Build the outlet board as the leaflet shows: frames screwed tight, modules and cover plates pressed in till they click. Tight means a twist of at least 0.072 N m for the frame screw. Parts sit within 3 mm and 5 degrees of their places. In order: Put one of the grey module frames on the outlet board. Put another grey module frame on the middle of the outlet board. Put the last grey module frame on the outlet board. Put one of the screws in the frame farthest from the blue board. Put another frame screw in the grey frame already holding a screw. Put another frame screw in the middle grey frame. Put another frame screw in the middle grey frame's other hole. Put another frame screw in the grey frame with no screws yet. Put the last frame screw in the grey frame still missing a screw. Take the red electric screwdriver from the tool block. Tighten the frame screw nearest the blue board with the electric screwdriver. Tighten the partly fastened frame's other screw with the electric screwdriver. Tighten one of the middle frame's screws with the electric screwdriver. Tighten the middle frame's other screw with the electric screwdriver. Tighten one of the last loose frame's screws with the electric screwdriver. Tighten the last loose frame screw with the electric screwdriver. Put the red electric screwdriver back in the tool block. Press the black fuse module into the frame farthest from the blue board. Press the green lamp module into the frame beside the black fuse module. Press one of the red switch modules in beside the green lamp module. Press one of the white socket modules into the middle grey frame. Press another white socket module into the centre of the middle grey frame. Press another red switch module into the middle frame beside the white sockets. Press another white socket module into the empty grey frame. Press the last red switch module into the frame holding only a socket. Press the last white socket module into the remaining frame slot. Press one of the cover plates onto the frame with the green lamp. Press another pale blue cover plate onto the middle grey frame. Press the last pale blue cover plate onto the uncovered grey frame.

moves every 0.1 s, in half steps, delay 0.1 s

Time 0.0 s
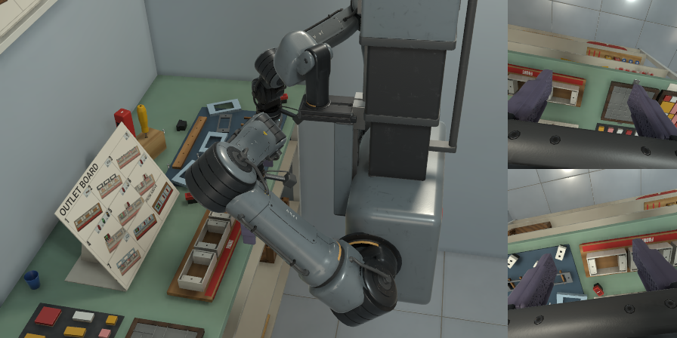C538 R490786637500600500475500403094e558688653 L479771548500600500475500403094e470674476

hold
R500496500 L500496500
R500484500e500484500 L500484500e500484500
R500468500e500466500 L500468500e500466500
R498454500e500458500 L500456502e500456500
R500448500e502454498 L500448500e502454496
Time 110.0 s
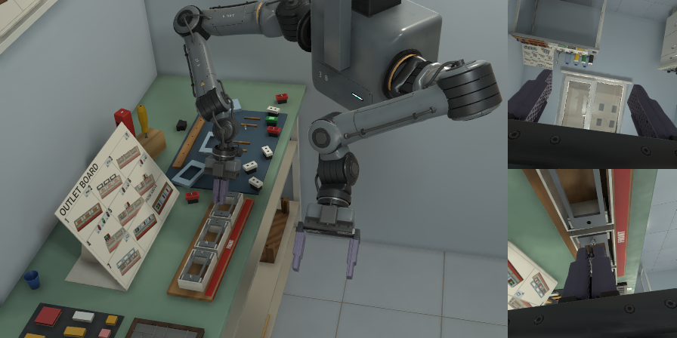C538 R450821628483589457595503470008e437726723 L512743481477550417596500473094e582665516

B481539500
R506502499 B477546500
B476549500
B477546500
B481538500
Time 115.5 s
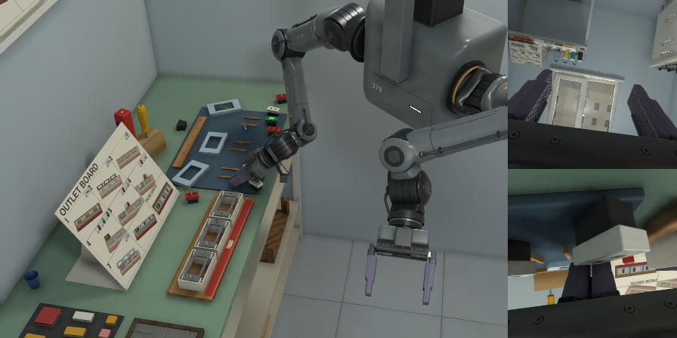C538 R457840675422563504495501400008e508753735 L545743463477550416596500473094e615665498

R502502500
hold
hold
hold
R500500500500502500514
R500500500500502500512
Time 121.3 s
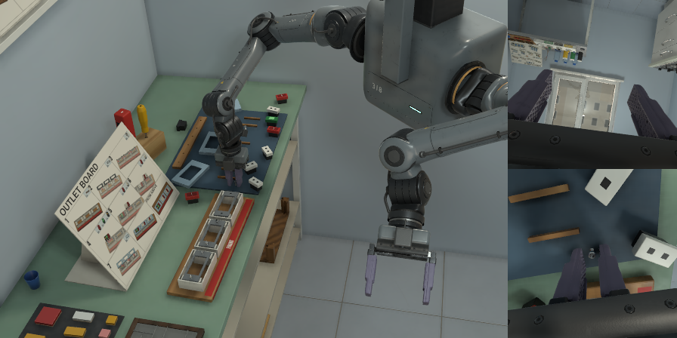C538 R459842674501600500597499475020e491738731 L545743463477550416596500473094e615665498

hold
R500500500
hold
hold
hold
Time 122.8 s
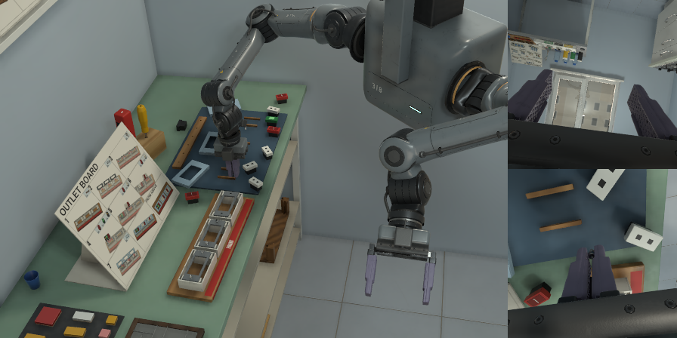C538 R459832674501600500597499475008e491732733 L545743463477550416596500473094e615665498

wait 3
R499482494
R496464481
R486466454500502500500e481520472
R483480426e467538450
R483492408500502500500e458542434
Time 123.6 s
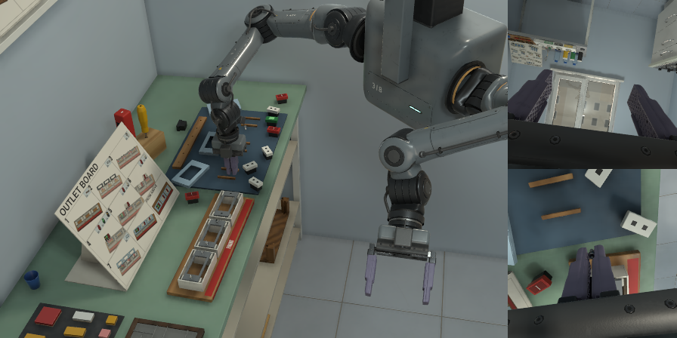C538 R458827669501600500597499474008e489733730 L545743464477550417596500473094e615665498

R481500404e453532423
R479500404500502502500e452520419
R479500406e454508419
R481502412500502502500e456498419
R482504418e461490424
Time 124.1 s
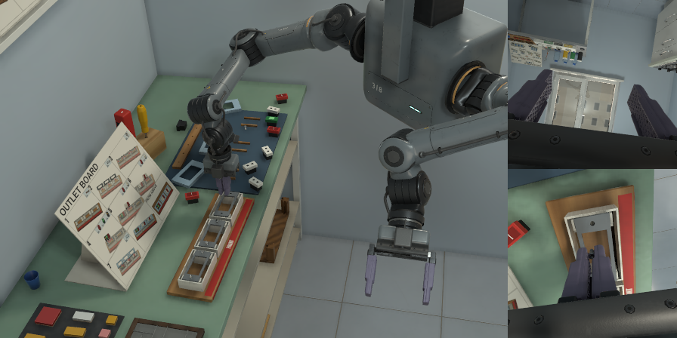C538 R453826643501600500596499473008e476741709 L545743463477550416596500474094e614665498

R488512443e473490443
R493518469e485492466
R499514488
hold
hold
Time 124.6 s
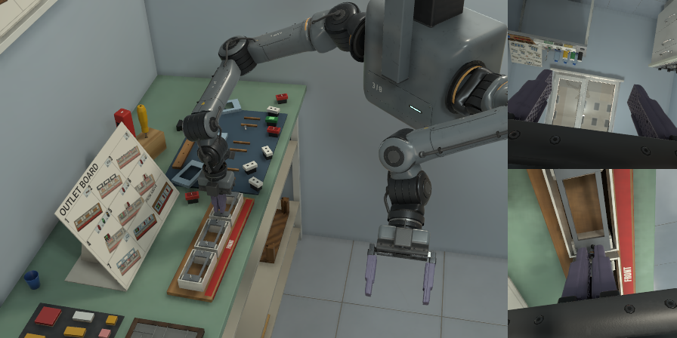C538 R450829630500600500596500472008e470739696 L545743463477550416596500473094e614665498

hold
hold
R500504502500502498500
R500506502503502494500e495494493
R500506500e493490491
R498506500e496490498
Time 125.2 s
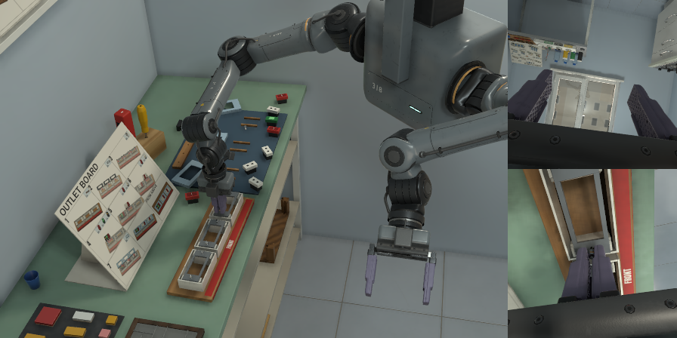C538 R450830630502600500596498471008e469738695 L545743463477550416596500473094e615665498

R502506500e498492500
R502506500e496492498
R500506500e496492498
Re498494500
R500502500
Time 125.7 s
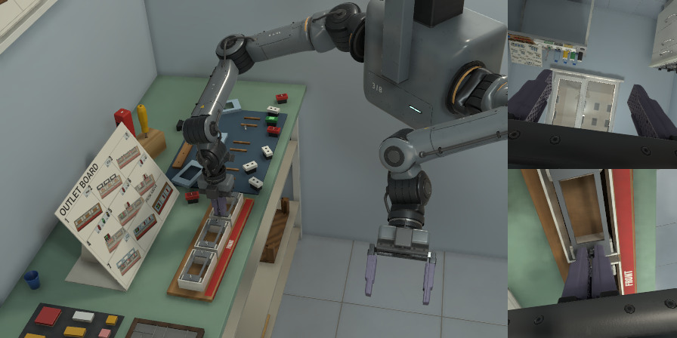C538 R450831630502600501596498471008e468736694 L545743463477550416596500473094e615665498

hold
hold
hold
R500502500498500504500
hold
R502504500498500504500
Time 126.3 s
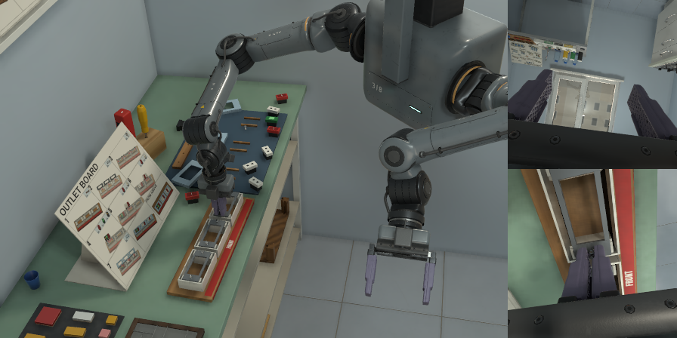C538 R450832630502600500596498471008e468736695 L545743463477550416596500473094e615665498

R500504500
R500504500500500500500
R500504500
hold
R500502500
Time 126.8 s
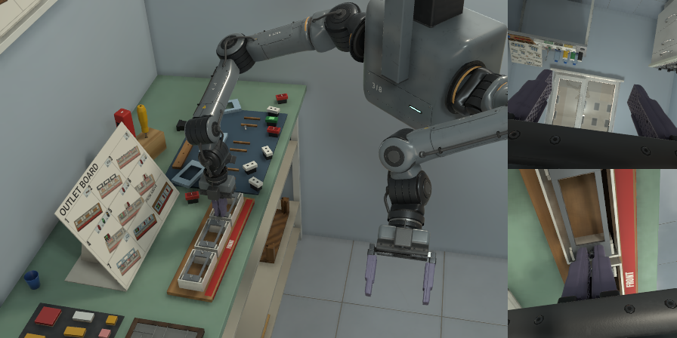C538 R450833630500600499596500471008e469736695 L545743463477550416596500473094e615665498

hold
hold
R500500500500500500514
R500500500500500500510
hold
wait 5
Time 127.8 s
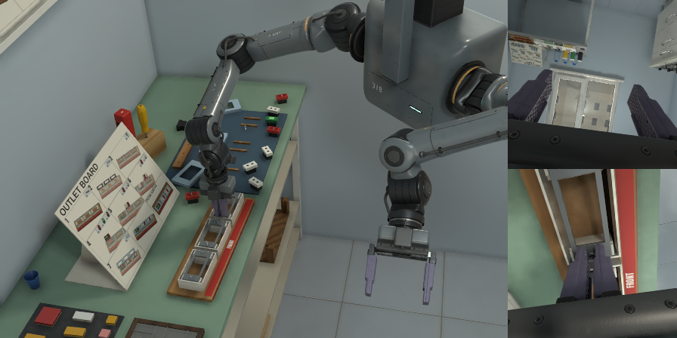C538 R450833630500600499596500471017e469736695 L545743463477550416596500473094e615665498

hold
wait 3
R501482514500500500505
R505468533
R510476565
R515492592500498500500
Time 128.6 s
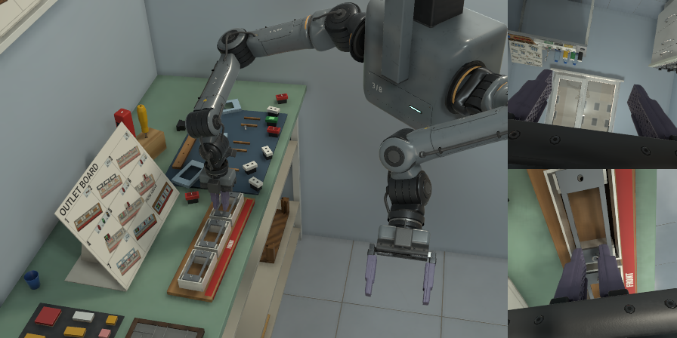C538 R451829635500600499596500471023e469734699 L545743463477550417596500473094e615665498

R516500606500498500497
R514500606
R512500602
R512500598
R514498600
